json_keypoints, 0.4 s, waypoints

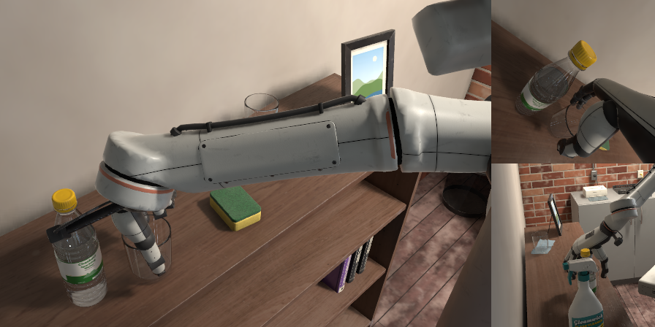R 218 538 1020, 8 -16 -98, 88 47 0, 93, tips 21 10 177, 33 125 178, 9 125 178, -14 57 93, -30 55 84. Camera -340 378 1631, 79 0 -62, 3 -100 3
{"arm": {"points": [208.8, 556.8, 1138.0, 168.1, 511.4, 1020.1, 268.2, 564.5, 1019.5], "thumb": [21.4, 10.4, 176.8], "index": [33.1, 125.2, 178.1], "middle": [8.6, 124.8, 177.8], "ring": [-13.9, 57.2, 92.6], "little": [-29.8, 55.3, 83.6]}}

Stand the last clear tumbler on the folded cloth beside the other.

{"arm": {"points": [208.6, 556.6, 1138.5, 176.8, 516.1, 1020.5, 259.2, 559.9, 1020.2], "thumb": [21.3, 21.4, 176.8], "index": [33.4, 111.2, 178.1], "middle": [8.6, 111.5, 178.2], "ring": [-13.9, 57.5, 94.3], "little": [-29.9, 55.3, 84.7]}}
